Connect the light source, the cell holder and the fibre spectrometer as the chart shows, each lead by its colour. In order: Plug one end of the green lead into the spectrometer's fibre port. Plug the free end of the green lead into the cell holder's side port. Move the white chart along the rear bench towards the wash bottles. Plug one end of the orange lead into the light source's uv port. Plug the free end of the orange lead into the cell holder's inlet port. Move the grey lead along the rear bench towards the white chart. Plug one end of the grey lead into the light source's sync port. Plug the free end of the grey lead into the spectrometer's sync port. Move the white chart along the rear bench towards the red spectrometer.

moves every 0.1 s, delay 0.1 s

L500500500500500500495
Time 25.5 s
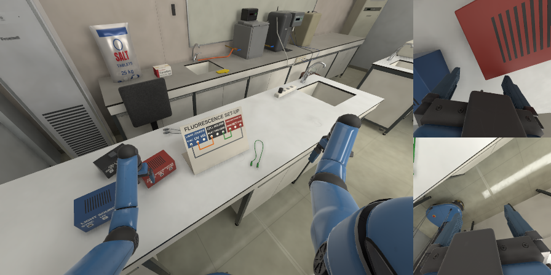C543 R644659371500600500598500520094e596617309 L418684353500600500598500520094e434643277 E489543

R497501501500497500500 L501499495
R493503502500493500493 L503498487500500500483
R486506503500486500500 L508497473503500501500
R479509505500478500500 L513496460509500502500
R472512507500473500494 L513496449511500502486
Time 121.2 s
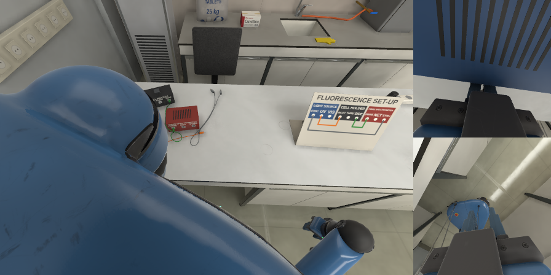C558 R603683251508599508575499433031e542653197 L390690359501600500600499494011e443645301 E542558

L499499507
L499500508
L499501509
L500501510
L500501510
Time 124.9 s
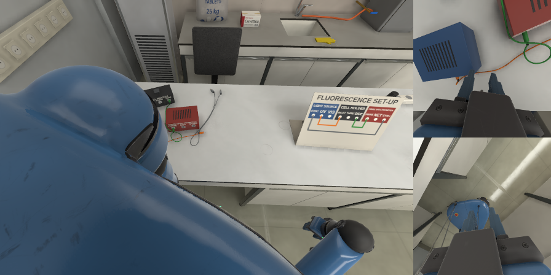C558 R603683251508599508575499433031e542653197 L428668366486596523583524449034e463652288 E542558

L562504514498523501500
L562504513497524502500
L561503512497523502500
L560504510498523502500
L558506508497523502497
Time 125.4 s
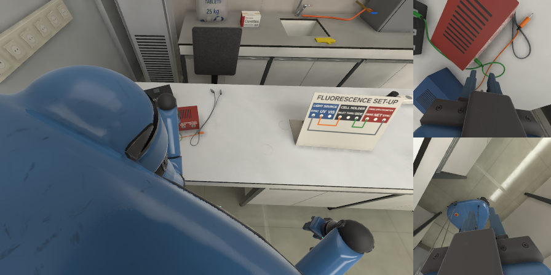C558 R603683251508599508575499433031e542653197 L462669372492597523552524418027e468652289 E542558

L556510508495523502507
L553514510494522502500
L544524509490518503500
L533533506486514504500
L522532504486509504500
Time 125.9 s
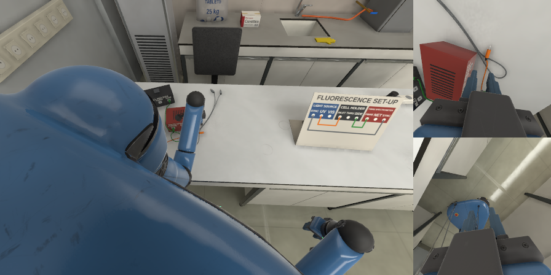C558 R603683251508599508575499433031e542653197 L489678377493599512516513402024e475649299 E542558

L512524503489505503500
L505513501494502501500
hold
L500500499500500500500
hold
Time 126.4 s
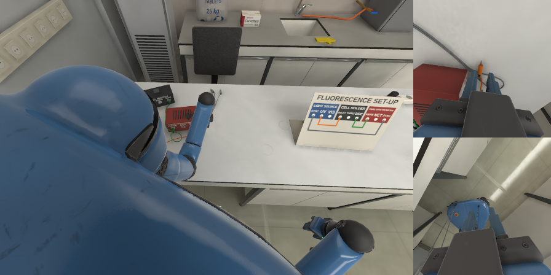C558 R603683251508599508575499433031e542653197 L494687377490599499509500400024e477648304 E542558

hold
L499502502500500502500
L498506503500499504503
L498511503500498505500
L498515502499498506500
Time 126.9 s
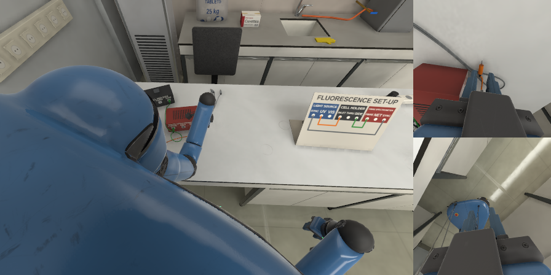C558 R603683251508599508575499433031e542653197 L493689378486599499510500401024e478647304 E542558

L499516501499498505500
L499514501500499503503
L499510500500500501503
L500507500500500500495
L500503500
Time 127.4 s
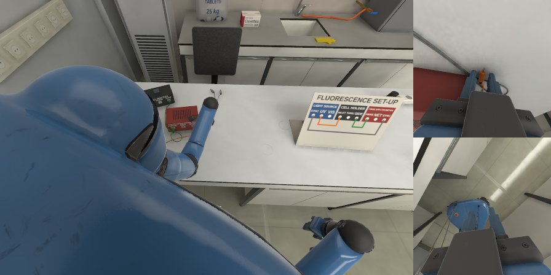C558 R603683251508599508575499433031e542653197 L492697379479598497512500401026e478647305 E542558

L500500500500500500478
hold
L500500500
hold
hold
L500497499
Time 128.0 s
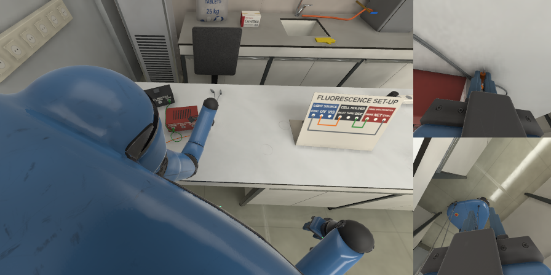C558 R603683251508599508575499433031e542653197 L493697379479598497512500401011e479647305 E542558

L500494497
L500490490
L500487482500501500500
L501489473501503500500
L503493467503505499500
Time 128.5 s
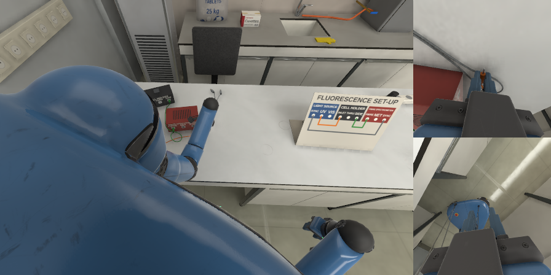C558 R603683251508599508575499433031e542653197 L493693373480598498511501401010e477649298 E542558

L506497462503507499500
L508500459502509499500
L506503462500508500500
L504507467498506501500
L502510476497503501500
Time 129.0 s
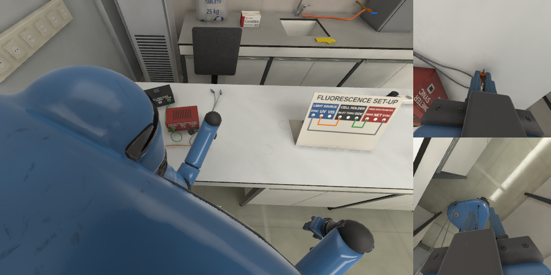C558 R603683251508599508575499433031e542653197 L496692353481598505497504400010e471653280 E542558

L500512486497501501500
L500510494
L500507498499500500500
L500504500
L500501500500500500521
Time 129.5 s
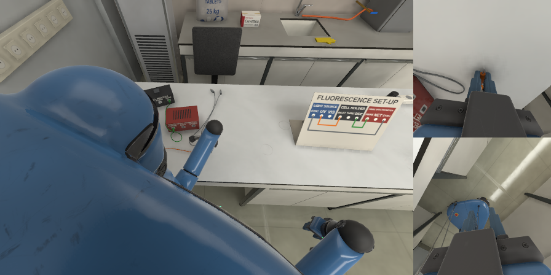C558 R603683251508599508575499433031e542653197 L496697347480598501495501400010e470653277 E542558

hold
hold
hold
hold
L499497500
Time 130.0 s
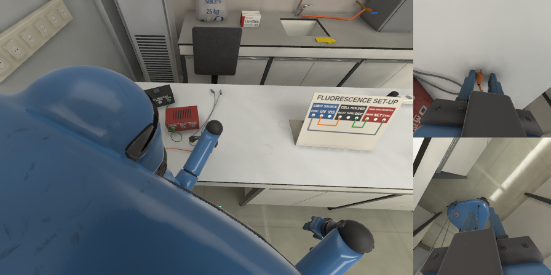C558 R603683251508599508575499433031e542653197 L496698347479598502495501400031e470653277 E542558

L499494499
L500491499500500496500
L500489500500500492500
L500490500499500487500
L501491500499500483500
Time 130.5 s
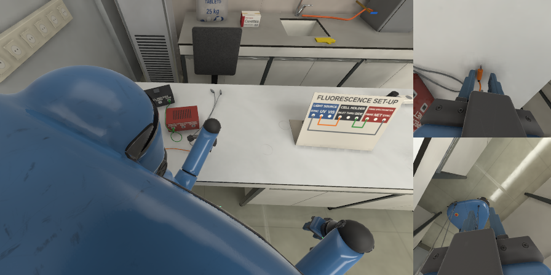C558 R603683251508599508575499433031e542653197 L496693347488599501495501400031e469653276 E542558

L501492500499501482500
L500493500499501482500
L500494500499500486500
L500495501500499491500
L501498501500500495500
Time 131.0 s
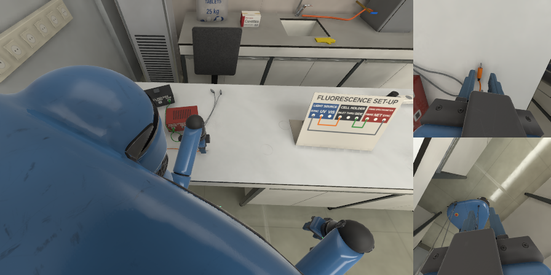C558 R603683251508599508575499433031e543653197 L496689347518598499495500400031e467653272 E542558

hold
hold
L495510501500498500500
L490519502500496500500
L492520502
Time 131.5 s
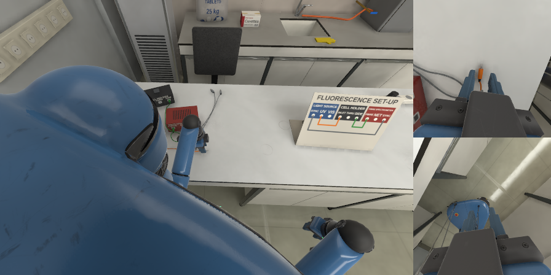C558 R603683251508599508575499433031e542653197 L495692348521598500497500400031e467653271 E542558

L497515502
L500508501
L500502500500500500468
hold
hold
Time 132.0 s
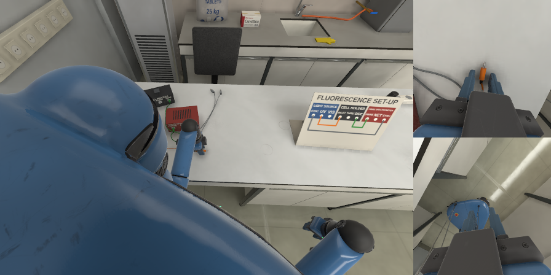C558 R603683251508599508575499433031e542653197 L494698348521598500498500400031e467653271 E542558

hold
hold
hold
hold
L501496500
L499491500500499500500
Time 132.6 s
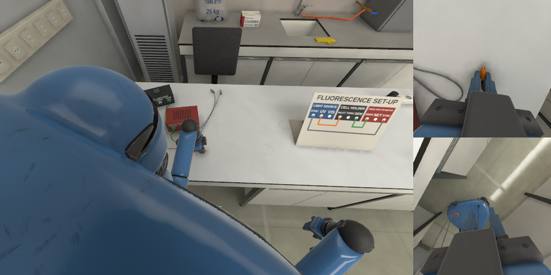C558 R603683251508599508575499433031e542653197 L494697348521598500498500400011e467653271 E542558

L493484500500495500500
L486479500500490500500
L474479498500483500500
L463482498500476500500
L456489498499472500500
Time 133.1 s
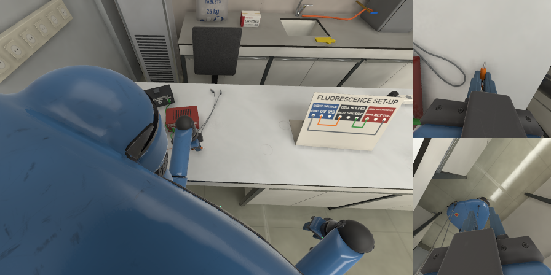C558 R603683251508599508575499433031e542653197 L485688348521598505519501402011e467653268 E542558

L452495500499470501500
L450498503500468501500
L448500505500468501500
L448502508500467500500
L448502511500467500500
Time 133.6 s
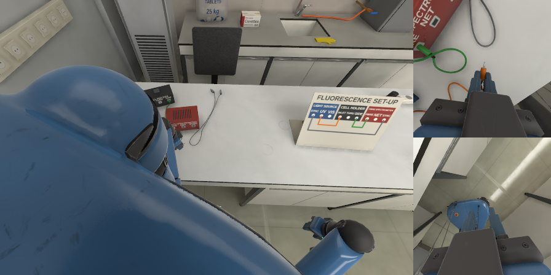C558 R603683251508599508575499433031e542653197 L458686349516598515570500429011e470653268 E542558

L450502513501468501500
L454502514501469501500
L461502523500472500500
L469502533500476500500
L478502541500480501500
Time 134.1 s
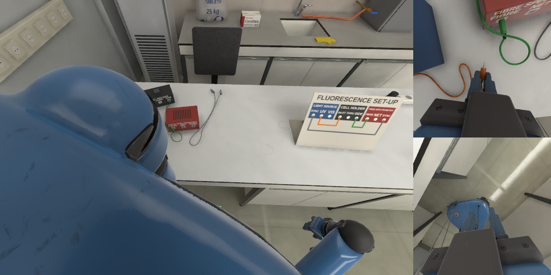C558 R603683251508599508575499433031e542653197 L434687359506597522598499478011e465653280 E542558

L484503544500483501500
L488503545501486500500
L489501544501488500500
L493499543500489500500
L496499543500490501500
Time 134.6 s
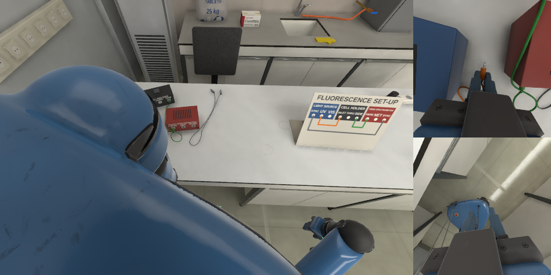C558 R603683251508599508575499433031e542653197 L426688383499598522600500507011e457648300 E542558

L498500543501492501500
L497501541501492500500
L492500535501492500500
L487499529501494500500
L484499526501495500500
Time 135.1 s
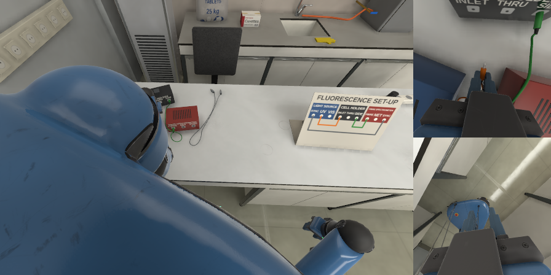C558 R603683251508599508575499433031e542653197 L423688405495597522597500523011e452640318 E542558

L482499524501494500500
L482499521500494500500
L484500518500495500500
L488500514501497501500
L491500509501498501500
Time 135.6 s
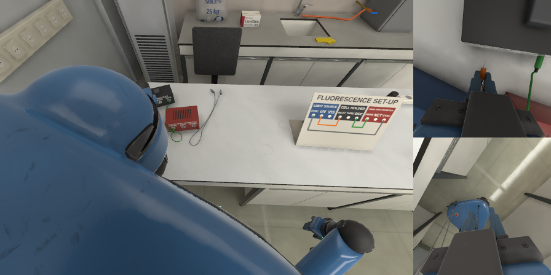C558 R603683251508599508575499433031e542653197 L414689417493597522595500533011e446631330 E542558

L495499504
L499499501
hold
hold
hold
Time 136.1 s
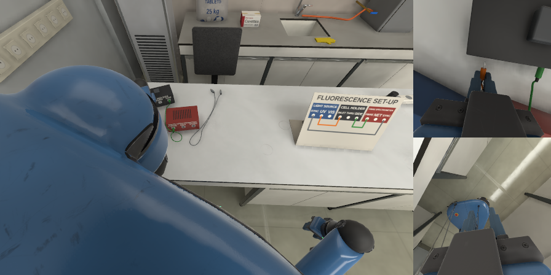C558 R603683251508599508575499433031e542653197 L412689418492597522594500534011e446630331 E542558

hold
L500500501500499500500
L501501502
L501501504500499500500
L499500505
L498499505
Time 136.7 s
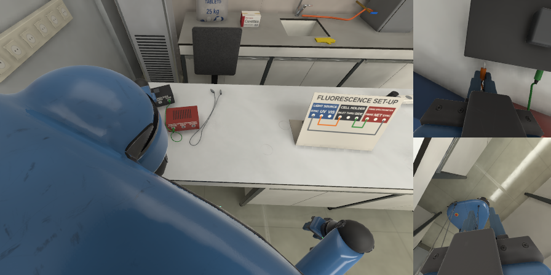C558 R603683251508599508575499433031e542653197 L412689420491597522594500535011e446628333 E542558

L498499504
L498500504
L498499505
L498498505
L498498506
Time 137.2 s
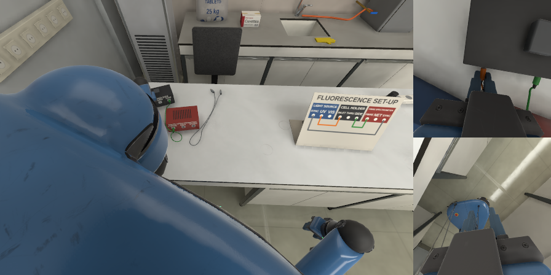C558 R603683251508599508575499433031e542653197 L411689422492597521594500535011e444625335 E542558

L497498507
L497498506
L497498507
L497499508
L497499509
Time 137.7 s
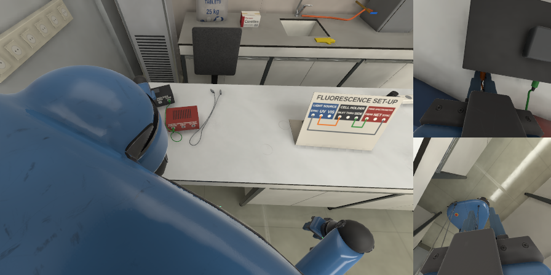C557 R603683251508599508575500433031e542653198 L410689425492598521594500535011e443622339 E542558

L497499509
L497499508
L500500500501500500500
hold
hold
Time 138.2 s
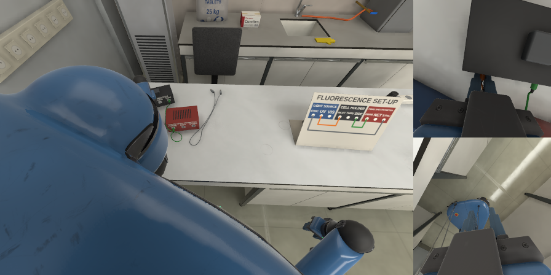C558 R603683251508599508575499433031e543653197 L411689424492597521594500535011e444622338 E542558

hold
hold
hold
L501500501501500500520
hold
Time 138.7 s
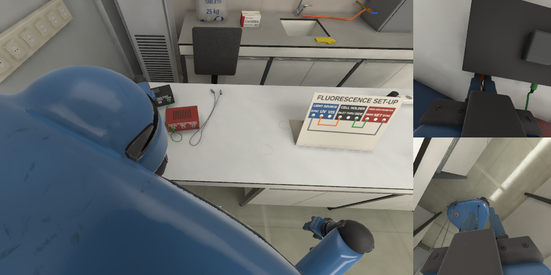C558 R603683251508599508575499433031e543653197 L410689425492597521594500535011e443622338 E542558

L500499500
L500499500
hold
hold
L501498500
L501493499
